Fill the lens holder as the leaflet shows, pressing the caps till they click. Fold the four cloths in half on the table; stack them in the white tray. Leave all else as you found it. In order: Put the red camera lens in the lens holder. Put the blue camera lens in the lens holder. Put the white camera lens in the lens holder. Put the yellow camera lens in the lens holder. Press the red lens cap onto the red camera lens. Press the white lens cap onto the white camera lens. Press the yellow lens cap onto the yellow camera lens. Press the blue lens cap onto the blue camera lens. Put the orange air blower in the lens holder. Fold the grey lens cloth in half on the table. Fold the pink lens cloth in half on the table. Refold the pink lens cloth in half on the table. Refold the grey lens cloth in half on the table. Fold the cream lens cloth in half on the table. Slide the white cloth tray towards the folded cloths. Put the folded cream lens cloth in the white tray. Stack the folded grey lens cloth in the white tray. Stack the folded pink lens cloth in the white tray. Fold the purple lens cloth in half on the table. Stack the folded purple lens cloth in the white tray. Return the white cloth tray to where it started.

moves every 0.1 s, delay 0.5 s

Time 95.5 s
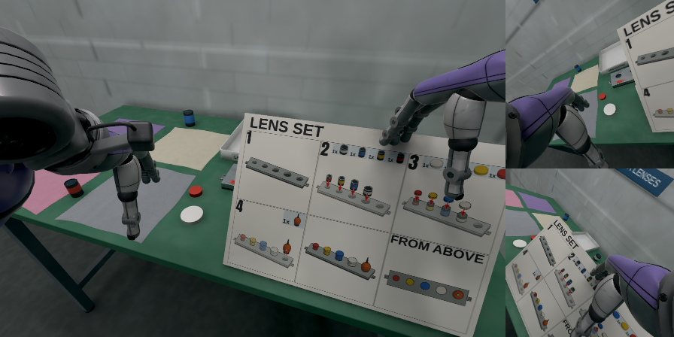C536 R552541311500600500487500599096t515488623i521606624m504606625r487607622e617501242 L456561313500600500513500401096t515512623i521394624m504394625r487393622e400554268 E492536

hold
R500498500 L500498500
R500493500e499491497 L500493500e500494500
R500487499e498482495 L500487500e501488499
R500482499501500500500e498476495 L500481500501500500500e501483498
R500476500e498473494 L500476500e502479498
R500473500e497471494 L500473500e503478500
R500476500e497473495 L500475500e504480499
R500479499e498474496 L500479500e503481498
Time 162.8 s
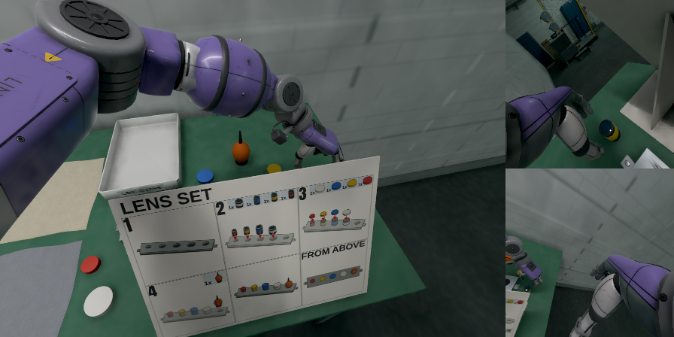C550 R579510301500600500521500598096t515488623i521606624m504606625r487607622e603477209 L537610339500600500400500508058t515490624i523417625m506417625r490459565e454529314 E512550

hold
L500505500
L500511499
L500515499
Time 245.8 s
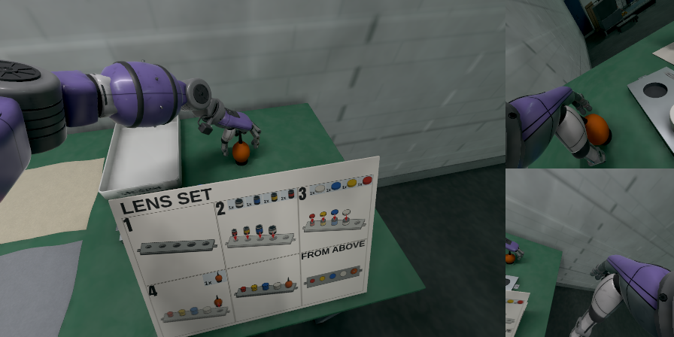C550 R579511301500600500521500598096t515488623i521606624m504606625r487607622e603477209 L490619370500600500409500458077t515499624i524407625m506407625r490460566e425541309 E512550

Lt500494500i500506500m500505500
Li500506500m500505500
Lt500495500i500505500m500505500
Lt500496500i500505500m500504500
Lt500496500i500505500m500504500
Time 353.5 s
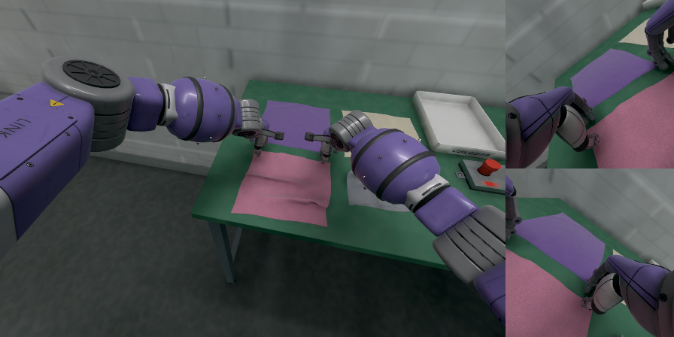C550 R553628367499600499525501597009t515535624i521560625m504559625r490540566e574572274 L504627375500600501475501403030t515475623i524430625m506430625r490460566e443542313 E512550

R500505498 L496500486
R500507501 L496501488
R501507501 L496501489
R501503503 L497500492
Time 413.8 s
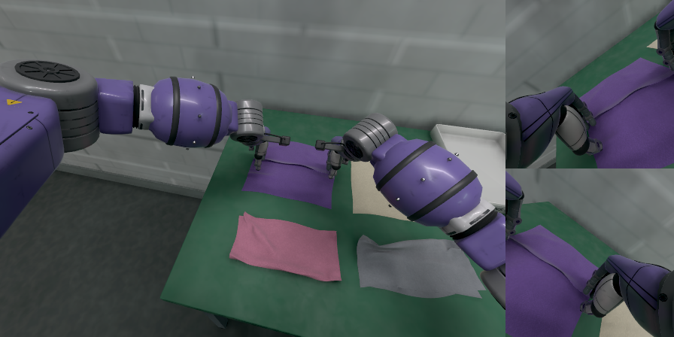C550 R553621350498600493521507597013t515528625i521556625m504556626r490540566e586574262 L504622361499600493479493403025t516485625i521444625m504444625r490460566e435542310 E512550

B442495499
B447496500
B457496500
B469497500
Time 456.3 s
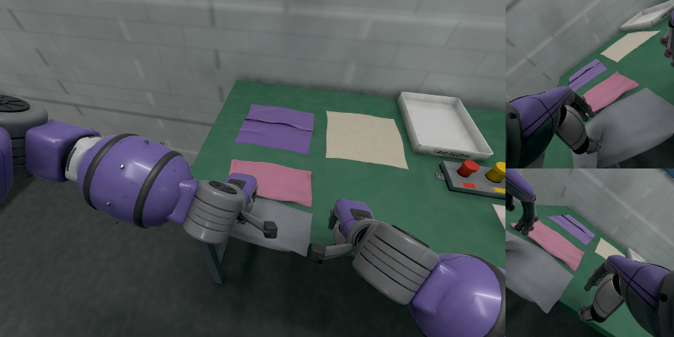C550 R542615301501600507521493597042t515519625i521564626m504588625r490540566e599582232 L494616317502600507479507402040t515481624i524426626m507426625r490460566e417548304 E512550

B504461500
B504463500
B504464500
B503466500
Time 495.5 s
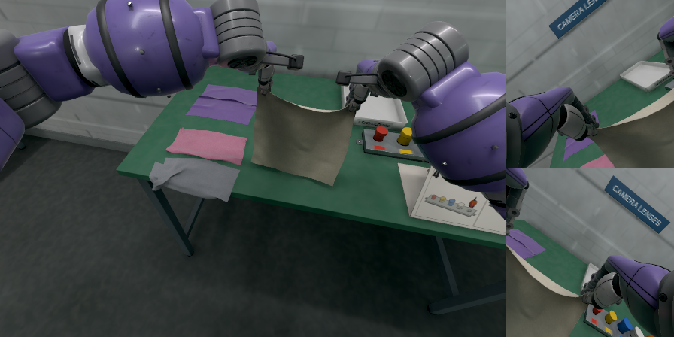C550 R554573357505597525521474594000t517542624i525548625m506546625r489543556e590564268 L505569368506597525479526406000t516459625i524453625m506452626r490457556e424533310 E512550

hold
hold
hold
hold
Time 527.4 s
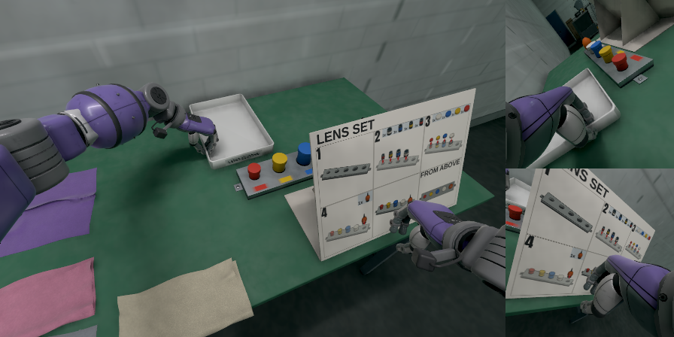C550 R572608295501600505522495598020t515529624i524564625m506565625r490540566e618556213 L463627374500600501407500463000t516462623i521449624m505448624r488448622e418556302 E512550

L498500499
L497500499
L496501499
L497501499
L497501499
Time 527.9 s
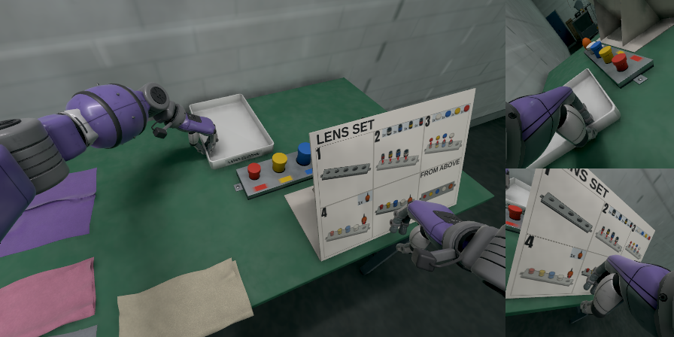C550 R572608295501600505522495598020t515529624i524564625m506565625r490540566e617556213 L463626374500600500407500463000t516463623i520449624m505449625r487448621e418556302 E512550

hold
hold
hold
L492501494t504467483i499521489m500512494r501505498
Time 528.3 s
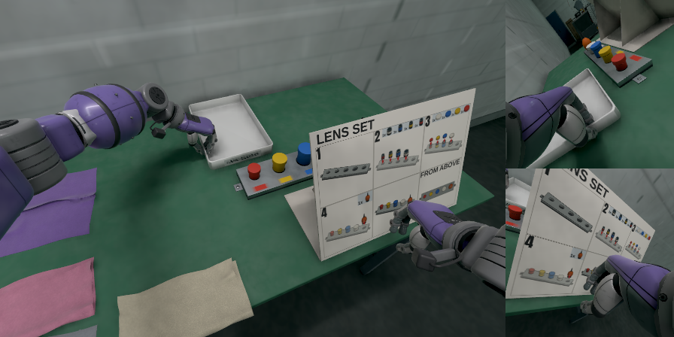C550 R572608295501600505522495598020t515529624i524564625m506565625r490540566e617556213 L462626374500600501407500463000t516463623i520449624m505449625r487448621e417556301 E512550

L484501488t505463479i499523487m500513493r501506497
L479501485t505462479i499524487m501514493e477494489
L480501485t505461478i498524487
L483500487499498500500m499514492r501505498
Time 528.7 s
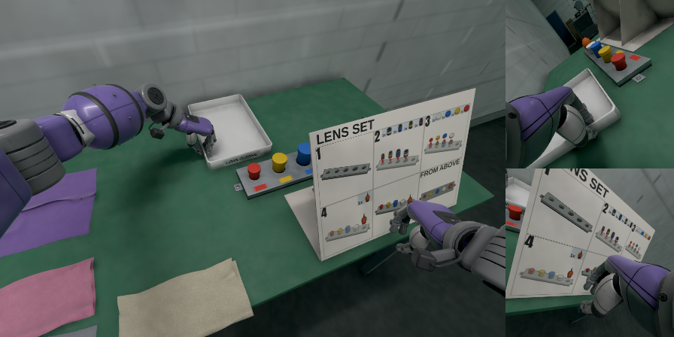C550 R572608295501600505522495598020t515529624i524564625m506565625r490540566e617556213 L461626374500600501407500463000t516462623i520449625m505449625r487448621e416556301 E512550

L485500488499496500500
L485500489500495500500
L485500489500496500500
L485501489500496500500
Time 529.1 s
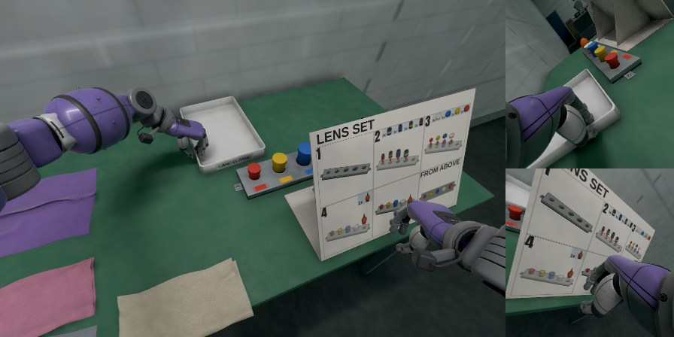C550 R572608295501600505522495598020t515529624i524564625m506565625r490540566e618556213 L454626369500600501407500463000t516462623i521450625m506449625r487449621e408555297 E512550

L486501489500496500500
L488501487500494500500
L490502485500493500500
L491502483499492500500
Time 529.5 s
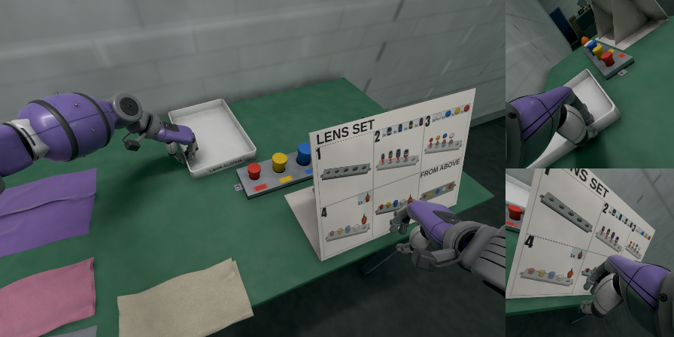C550 R572608295501600505522495598020t515529624i524564625m506565625r490540566e618556213 L448626364500600500409500458000t516462623i521450625m505449625r487449621e401553291 E512550

L492502483499492500500
L492502484500492500500
L492501485500492500500
L495500491i498525486r501504499
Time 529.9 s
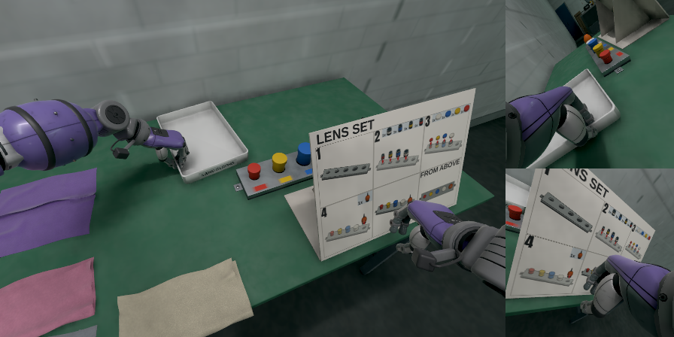C550 R572608295501600505522495598020t515529624i524564625m506565625r490540566e617556213 L442626358500600501413501451000t516462623i521450625m505449625r487449621e394551286 E512550

hold
L499501499
hold
L499501499500498500500
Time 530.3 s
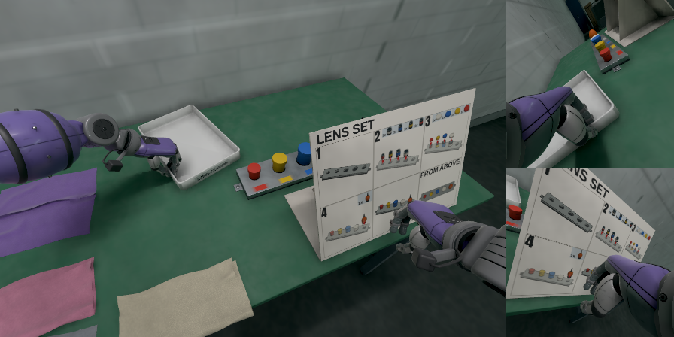C550 R572608295501600505522495598020t515529624i524564625m506565625r490540566e617556213 L439626352500600501419500441000t516462623i521449625m505450625r487450621e388548279 E512550

L500502495500494501500
L501502491499490501500
L503502488499489500500
L504502487500488500500
L504502487500487500500m501515491r501507497
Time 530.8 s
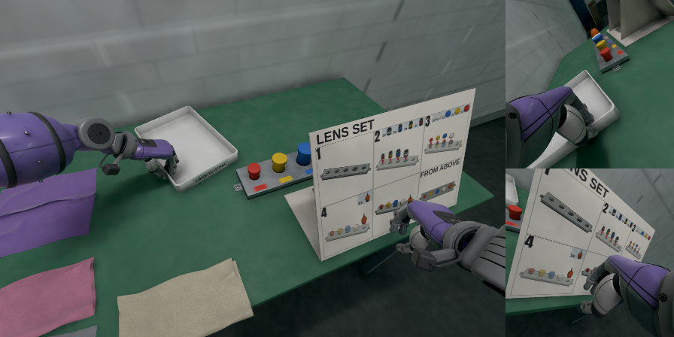C550 R572608295501600505522495598020t515529624i524564625m506565625r490540566e617556213 L438626351500600501420501440000t516462623i521450625m505450625r488450622e387547279 E512550

L504502488499488499500
L504502488499488499500
L504502487499487500500t507461477i498523487m502514492
L508502488499487500500
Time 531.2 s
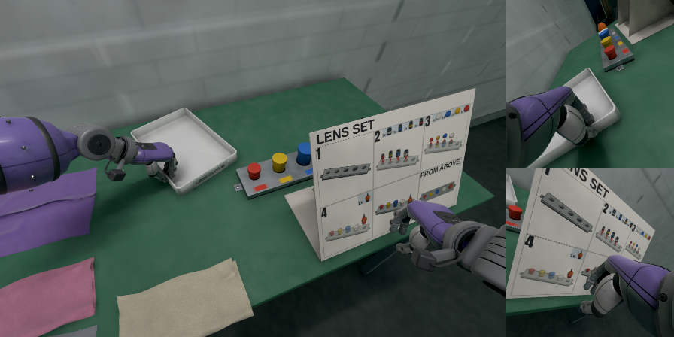C550 R572608295501600505522495598020t515529624i524564625m506565625r490540566e618556213 L439626347499600501430500429000t515462623i521450625m505449625r487448622e385545276 E512550

L512502491500487500500
L514502493500487499500
L515502493500487499500i498520488r502509496
L516502493499487499500e505507506
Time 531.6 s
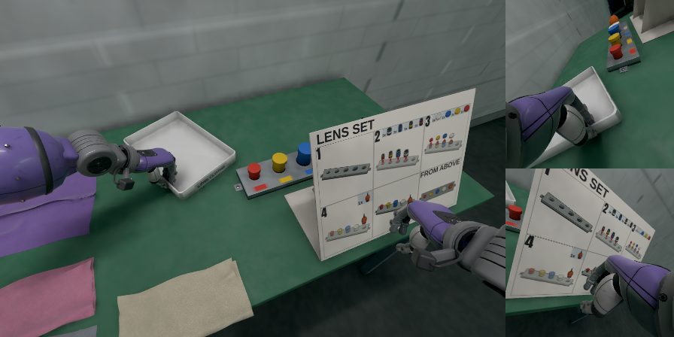C550 R572608295501600505522495598020t515529624i524564625m506565625r490540566e618556213 L441626342499600500443500418000t514463623i521451624m503449625r487447623e383544273 E512550

L516502493499487499500
L516502493500487499500
L515502493500487500500i498518490
L515502492500487499500t510459477r502511495
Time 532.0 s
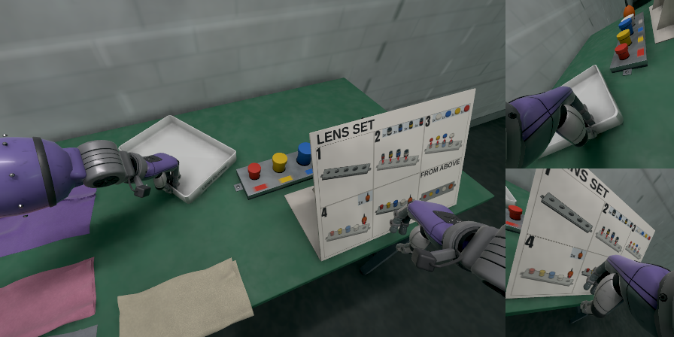C550 R572608295501600505522495598020t515529624i524564625m506565625r490540566e618556213 L445626339499600501458500409000t514464623i521453624m503449625r487447623e383547272 E512550

L515502492499487499500
L514502492499487499500
L514502492500487499500
L514502492500487500500
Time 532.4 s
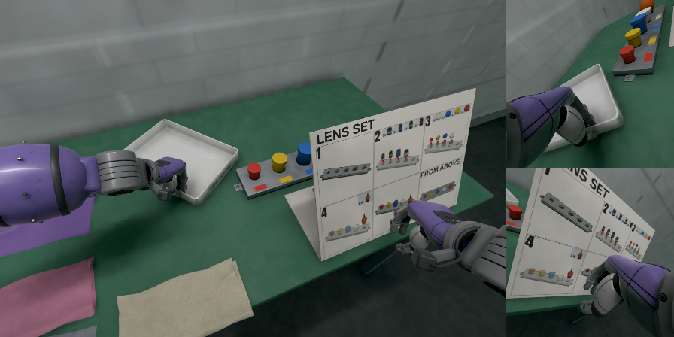C550 R572608295501600505522495598020t515529624i524564625m506565625r490540566e618556213 L451626336499600501475500403000t513464624i521453624m503449625r487446623e386550275 E512550

L515502492499487500500
L514502492499486499500t511458476m502515491
L514502491500486499500
L513502491500487500500
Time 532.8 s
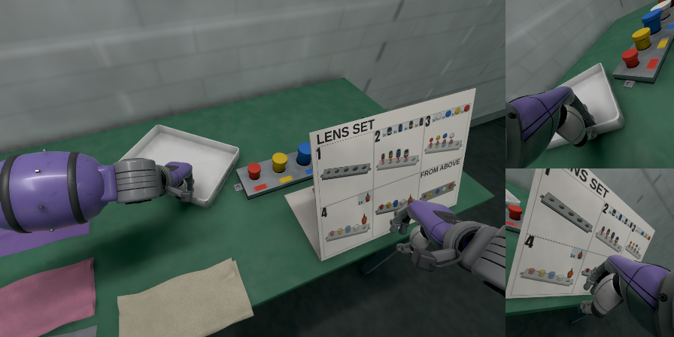C550 R572608295501600505522495598020t515529624i524564625m506565625r490540566e618556213 L456626333500600501492501400000t513465624i521454624m503449625r487445623e389555277 E512550

L512502490499488500500
L511502490499488499500
L511502489500488499500
L511502489500489499500t512458476i498517491e515512506
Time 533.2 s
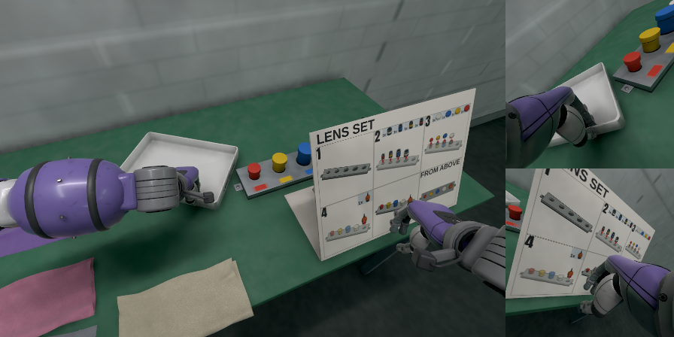C550 R572608295501600505522495598020t515529624i524564625m506565625r490540566e618556213 L462626329500600501509501400000t513464624i521454624m503449625r487444623e394561280 E512550

L511502488500490500500e515511506
L510502485499492500500
L510502481
L509502479
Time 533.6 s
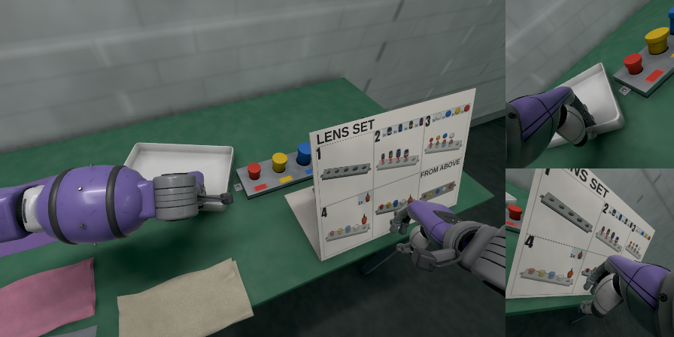C550 R572608295501600505522495598020t515529624i524564625m506565625r490540566e618556213 L466626325499600501525501403000t513464624i521453624m504449625r487445623e400567282 E512550

L508502481
L506502488i498520489r501509496
hold
hold
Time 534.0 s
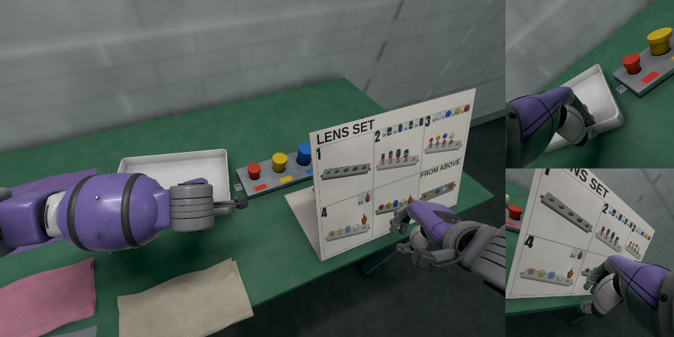C550 R572608295501600505522495598020t515529624i524564625m506565625r490540566e617556213 L470626319500600500534500406000t514464624i521452624m504449625r488446623e404571283 E512550

L501502498t510460476i498521488m502515491
hold
L501502498500497500500
L500502498500494500500
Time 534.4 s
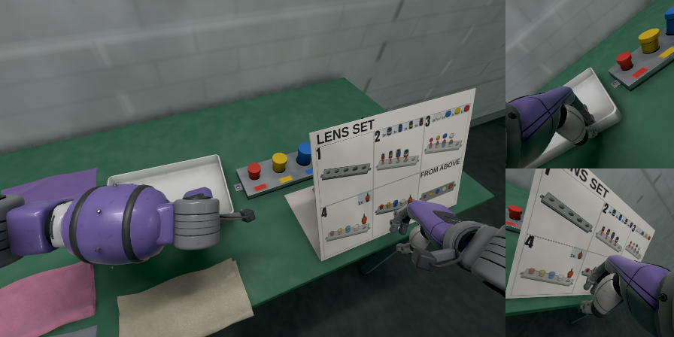C550 R572608295501600505522495598020t515529624i524564625m506565625r490540566e618556213 L472626315500600500534500406000t515463623i520451625m504449625r487448622e406573283 E512550

L500502499499492500500
L500502500499493500500
L500502499500495500500
L500502499
hold
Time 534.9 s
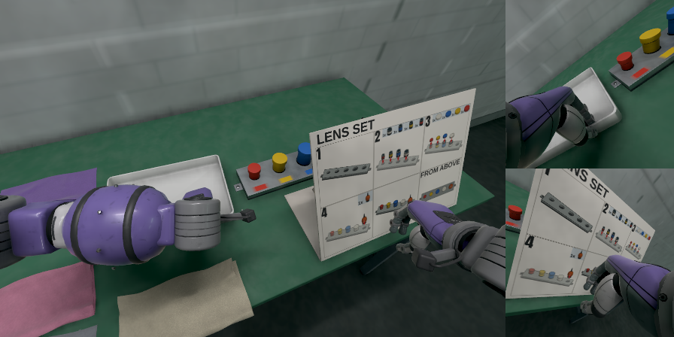C550 R572608295501600505522495598020t515529624i524564625m506565625r490540566e618556213 L472626315500600501537501407000t515463624i521451625m503449625r487448622e406573282 E512550

hold
Lt506478491i499510495m501508496r501505498
Lt499500500i500501500m500501500r500501500
Lt500501500i500499500m500499500r500499500
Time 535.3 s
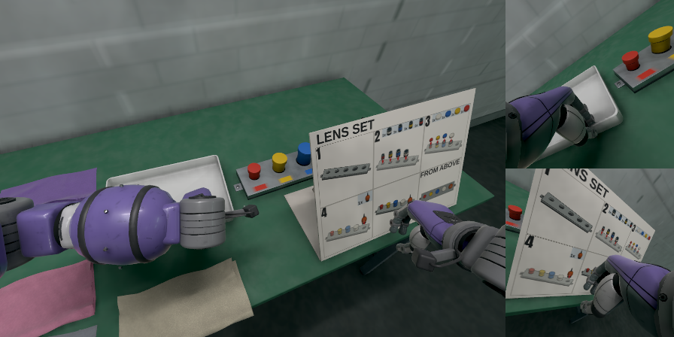C550 R572608295501600505522495598020t515529624i524564625m506565625r490540566e618556213 L472626315500600501543501410000t515464624i521452624m503449625r487447623e408575283 E512550

Lt500501500i499498500m500498500r500498500
Lt501501499i500498499m500498499r500497500
Lt501502500i500497500m500497500r500497500
Lt501507500i500488500m500488500r500492499
Lt500511501i500481501m501482500r501486499
Lm501486500
Lt500504500
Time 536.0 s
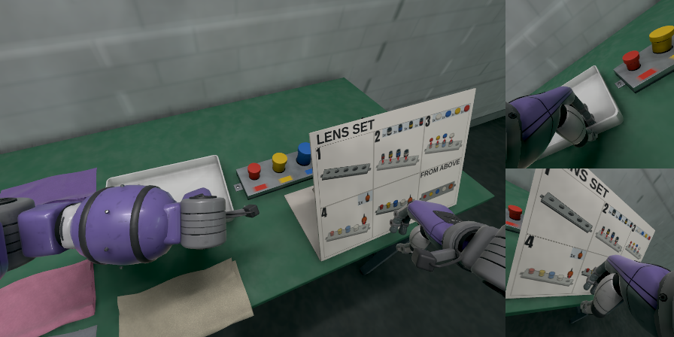C550 R572608295501600505522495598020t515529624i524564625m506565625r490540566e618556213 L472626315500600500543501410003t514466624i521450625m503447626r487445623e408575283 E512550

Lt500501500m500499500
hold
hold
hold
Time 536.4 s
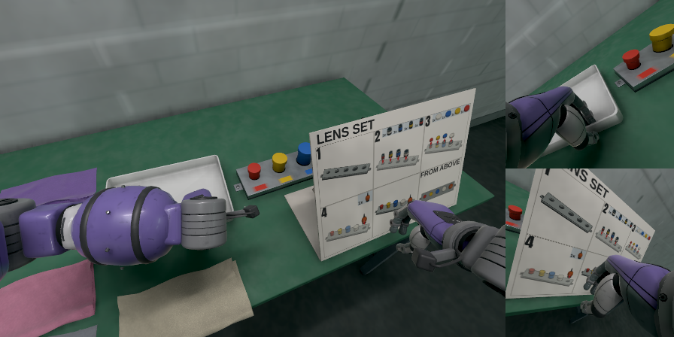C550 R572608295501600505522495598020t515529624i524564625m506565625r490540566e618556213 L472627314500600500544500410025t515474624i521436625m503433625r487434622e408575283 E512550

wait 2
L500489500
L500477501e499492507
L500471501e499490509
L500473500e500491508
L500483500
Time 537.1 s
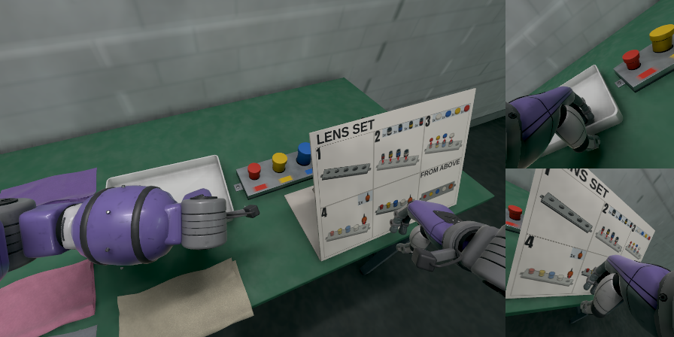C550 R572608295501600505522495598020t515529624i524564625m506565625r490540566e618556213 L472627315500600500544500410032t515477624i522430625m504430625r488429622e408575283 E512550

hold
hold
hold
B498500503
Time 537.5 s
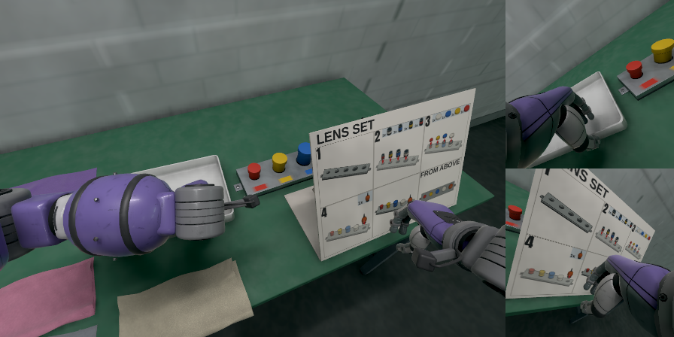C550 R572608295501600505522495598020t515529624i524564625m506565625r490540566e618556213 L472615315500600501544501410032t515477624i521430625m504430625r488429622e408572286 E512550

B493499513
B485497526
B478496540
B472495551
B466493562
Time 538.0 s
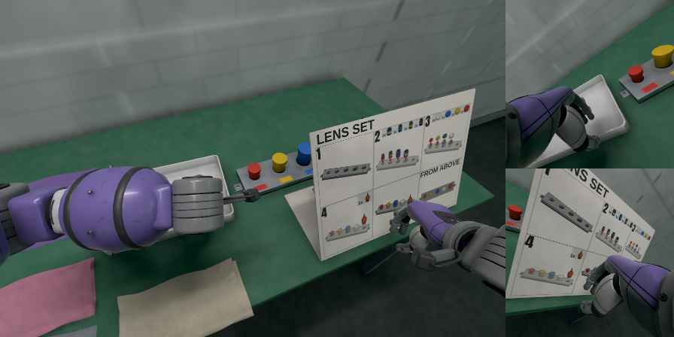C550 R572608295501600505522495598020t515529624i524564625m506565625r490540566e617556213 L472615315500600500544500410032t515477624i521430625m504430625r488429622e408571286 E512550

B463492567
B460491572
B458491576
B459491575
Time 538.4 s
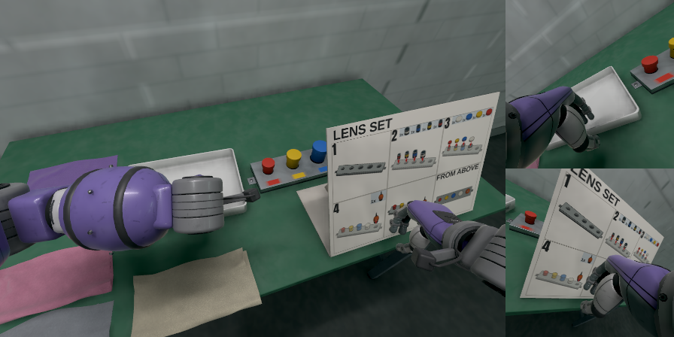C550 R572608295501600504522495598020t515529624i524564625m506565625r490540566e617556213 L472615315500600500544500410032t515477624i521430625m504430625r488429622e408571286 E512550

B462492570
B465492564
B469493556
B476495545
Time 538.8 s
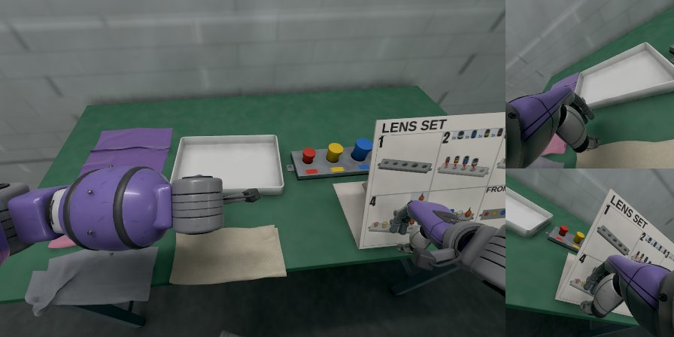C550 R572608295501600504522495598020t515529624i524564625m506565625r490540566e618556213 L472615315500600500544500410032t515477624i521430625m504430625r488429622e408571286 E512550

B482497534
B489498521
hold
hold
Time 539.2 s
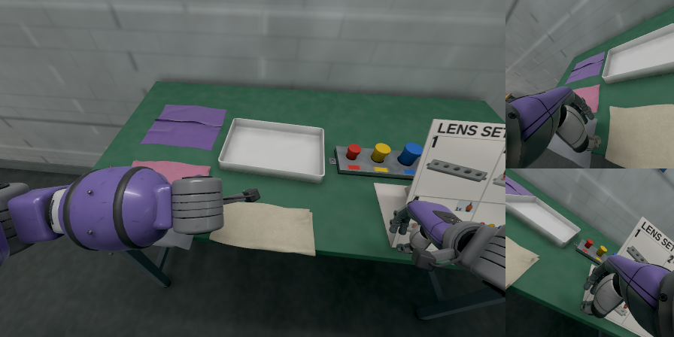C550 R572608296501600505522495598020t515529624i524564625m506565625r490540566e618556214 L472614315500600501544500410032t515477624i521430625m504430625r488429622e408571286 E512550

hold
hold
hold
hold
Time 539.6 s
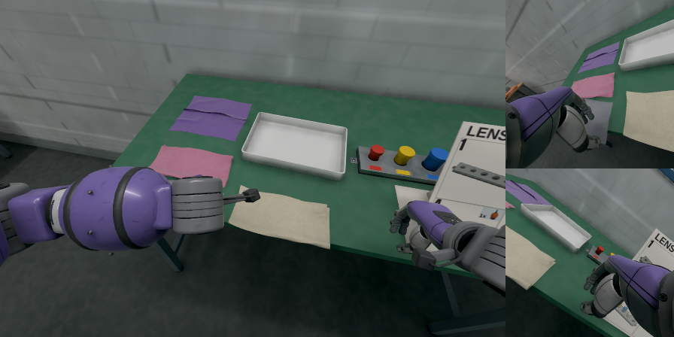C550 R572608296501600505522495598020t515529624i524564625m506565625r490540566e618556214 L472614315500600501544501410032t515477624i521430625m504430625r488429622e408571287 E512550

hold
hold
Lt500502500i500497501m500499500r500500499
Lt500510502i500487503m500493502r500506497
